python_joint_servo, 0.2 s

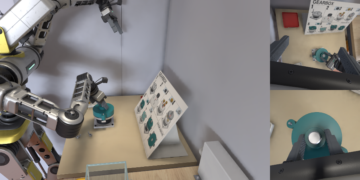R joints 67 20 -79 112 -131 80 48, 422 43 109, 38 32 -87, 65 -76 0, 43. L joints 154 -16 135 77 63 85 -52, 520 241 474, 45 -36 -81, -32 -92 24, 110. Torso joints 451. Base. Camera 455 -898 655, 13 89 -43, 99 -14 3
right.servo_j([1.177, 0.358, -1.386, 1.956, -2.280, 1.390, 0.831])
right.gripper.move(0.043)
left.servo_j([2.690, -0.279, 2.364, 1.342, 1.105, 1.475, -0.908])
left.gripper.move(0.110)
torso.move(0.451)
base.move(0.000, 0.000, 0.000)

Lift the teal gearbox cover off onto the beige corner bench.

right.servo_j([1.233, 0.349, -1.337, 1.977, -2.212, 1.449, 0.835])
right.gripper.move(0.033)
left.servo_j([2.690, -0.280, 2.364, 1.343, 1.105, 1.475, -0.909])
